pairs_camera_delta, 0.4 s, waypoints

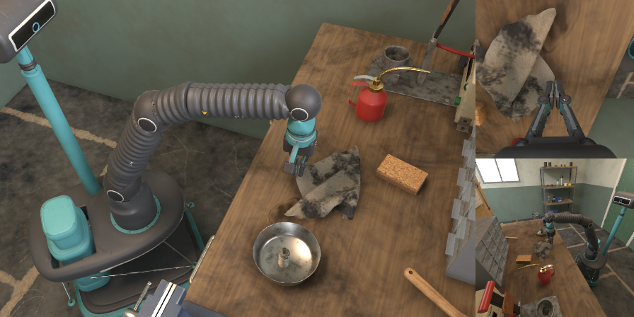R 151 26 1164, 6 62 78, -95 -21 23, 2. Camera 1804, -5 -62 -78

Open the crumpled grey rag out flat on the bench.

position x=+12 y=-66 z=-47 rotation rx=-0.2 ry=+14.6 rz=+3.5 grip=-2
